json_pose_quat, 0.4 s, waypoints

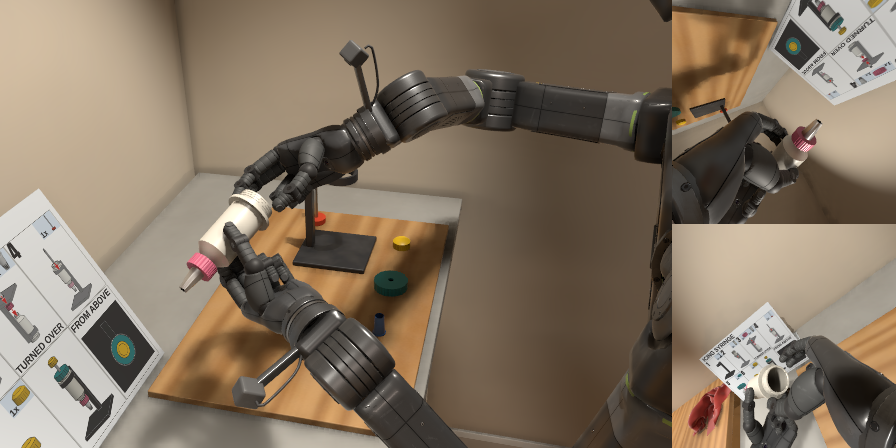R 548 139 294, 21 90 -39, 90 -33 -27, 57, tips 15 11 124, 24 83 125, 6 83 125, -10 40 66, -21 39 60. L 560 203 266, 69 -33 65, -50 43 75, 38, tips 15 -19 124, 24 -72 125, 7 -73 125, -10 -43 56, -22 -42 51. Base. Camera 154 815 700, 35 -80 -49, -92 -40 -1
{"right": {"position": [0.548, 0.139, 0.294], "rotation": [0.403, -0.722, -0.414, -0.380], "gripper": 0.057, "thumb": [0.015, 0.011, 0.124], "index": [0.024, 0.083, 0.125], "middle": [0.006, 0.083, 0.125], "ring": [-0.010, 0.040, 0.066], "little": [-0.021, 0.039, 0.060]}, "left": {"position": [0.560, 0.203, 0.266], "rotation": [0.806, 0.335, 0.253, 0.417], "gripper": 0.038, "thumb": [0.015, -0.019, 0.124], "index": [0.024, -0.072, 0.125], "middle": [0.007, -0.073, 0.125], "ring": [-0.010, -0.043, 0.056], "little": [-0.022, -0.042, 0.051]}, "base": [0.000, 0.000, 0.000]}

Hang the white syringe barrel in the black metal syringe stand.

{"right": {"position": [0.550, 0.147, 0.291], "rotation": [0.403, -0.722, -0.414, -0.381], "gripper": 0.058, "thumb": [0.015, 0.010, 0.124]}, "left": {"gripper": 0.023, "thumb": [0.018, -0.051, 0.115], "index": [0.022, -0.056, 0.121], "middle": [0.006, -0.057, 0.120], "ring": [-0.011, -0.042, 0.056]}}
